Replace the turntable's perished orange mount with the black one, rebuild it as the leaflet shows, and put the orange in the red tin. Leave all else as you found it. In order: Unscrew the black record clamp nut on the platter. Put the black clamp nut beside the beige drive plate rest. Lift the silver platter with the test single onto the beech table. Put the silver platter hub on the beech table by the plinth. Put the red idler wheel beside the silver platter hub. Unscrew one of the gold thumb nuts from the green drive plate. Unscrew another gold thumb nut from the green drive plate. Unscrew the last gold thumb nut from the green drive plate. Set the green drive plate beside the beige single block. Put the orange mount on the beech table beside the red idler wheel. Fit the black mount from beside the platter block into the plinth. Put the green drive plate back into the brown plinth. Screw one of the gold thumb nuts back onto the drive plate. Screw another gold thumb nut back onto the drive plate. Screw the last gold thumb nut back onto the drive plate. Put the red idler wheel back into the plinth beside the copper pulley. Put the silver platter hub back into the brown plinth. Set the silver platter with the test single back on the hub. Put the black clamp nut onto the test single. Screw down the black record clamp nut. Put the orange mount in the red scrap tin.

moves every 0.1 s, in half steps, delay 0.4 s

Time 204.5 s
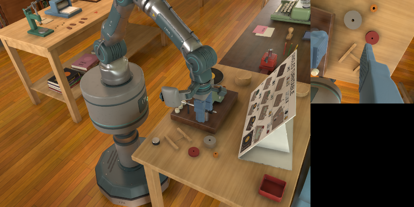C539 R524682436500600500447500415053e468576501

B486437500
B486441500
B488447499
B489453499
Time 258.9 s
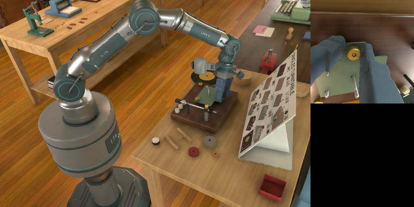C539 R556706499485597482437477426028e481599499

R497506500
R499504499499500499493
hold
R497504497
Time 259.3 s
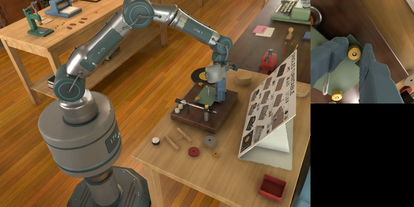C539 R558707499503597477511477403021e476593501

hold
hold
R491504497500550500500
R487502499500600500500
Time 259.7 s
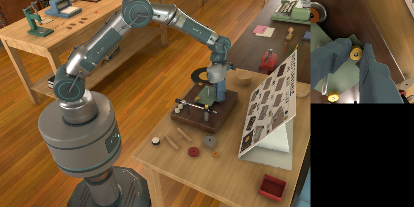C539 R558707499504597476513476404019e476593501

R484502501500622500500
R485502504500622500500
R488502508500622500500
R490502510500622500500
R492502510500624500500
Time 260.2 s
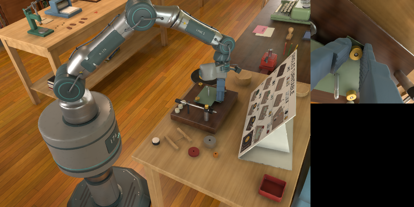C539 R556707499492597477469476408018e479597501

R495502512502624499500
R500502513502622499500
R503502512500622500500
R506502511500622500500
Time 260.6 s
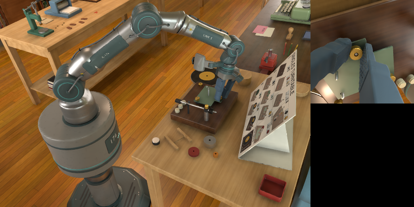C539 R554707501476597494406476477018e484603496

R508502510500624500500
R512502508500624498500
R514502505500622498500
R514502502500622500500
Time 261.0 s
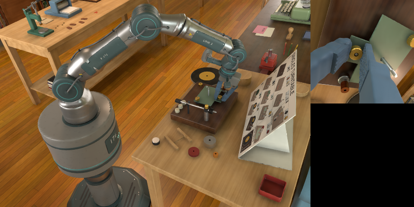C539 R554707504479597512417476550018e484602492

R514502499500624500500
R515504494498624499500
R514504493498622499500
R510504490500614498500
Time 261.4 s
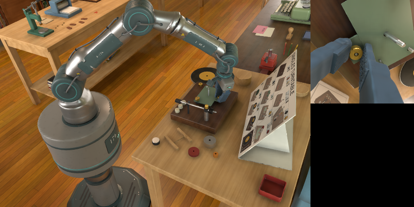C539 R557707505499597524497476597018e478594488

R508504490500606500500
R506502489500600500500
R504502488499598498500
R501504487499596498500
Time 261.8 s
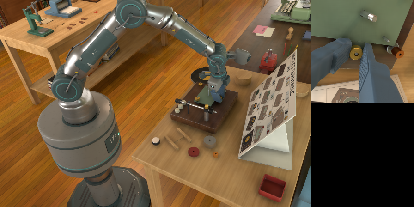C539 R559707505518597516573476564018e472587491

R500504489501596499500
R498504489501596498500
R497504487500602500500
R493504488500610500500
